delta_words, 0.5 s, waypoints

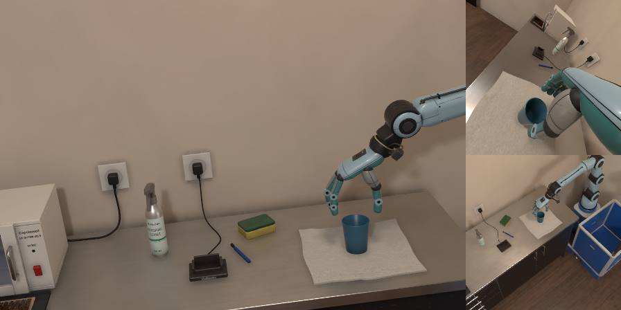R 239 790 1578, 0 100 -1, -99 0 13, 89, tips 18 2 148, 25 108 150, 4 109 150, -15 108 145, -33 110 129. Camera 921, -4 36 93, 99 10 0

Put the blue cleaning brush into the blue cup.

R up 2 tipaway 0 close 1t500493500i496509500m500473490r500482497l501495501
